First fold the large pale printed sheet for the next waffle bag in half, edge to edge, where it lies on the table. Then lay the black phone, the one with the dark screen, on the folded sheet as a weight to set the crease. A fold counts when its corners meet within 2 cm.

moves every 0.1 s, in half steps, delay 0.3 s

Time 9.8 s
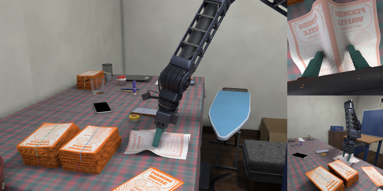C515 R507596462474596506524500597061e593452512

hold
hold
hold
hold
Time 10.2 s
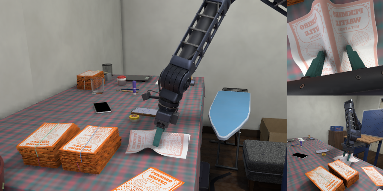C515 R507596462474596506525500597051e593452512

hold
R503498501499500498490
R503486501499500498490
R500472500499500498490
R500460500500500500490
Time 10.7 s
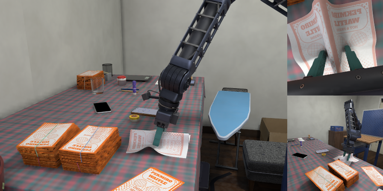C515 R507596462474596506525500597036e593452512

R500452500500500500490
R500450500500500500490
R502450499500500500490
R502452499500500500491
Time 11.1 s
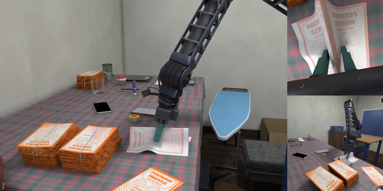C515 R507592462474596506525501597025e594450513

R502456499500500500493
R500460500500500500495
R500464500
R499466498
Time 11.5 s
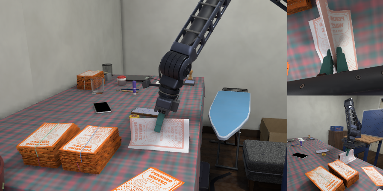C515 R507584462474596506525501597005e597446515

R499476498
hold
hold
hold
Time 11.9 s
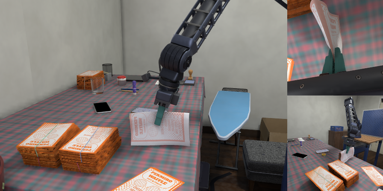C515 R507579462474596506525501597002e599443516

hold
hold
R501494506511500498500
R503490512520500495500
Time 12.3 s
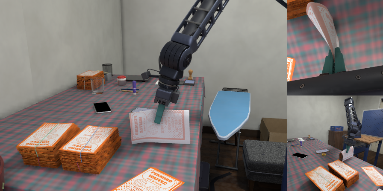C515 R507578461474596506525501597002e600442516

R505486516534500491500
R504484519542500489500
R503484517547500488500
R503482517549500489500
